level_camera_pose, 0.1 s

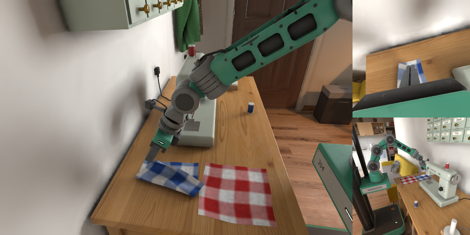R -115 454 499, -49 87 10, 21 0 98, 2. Camera 511, -3 52 85, 100 6 0
R471613375451587510521500598002

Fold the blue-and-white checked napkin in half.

R471614375451586511521500598000
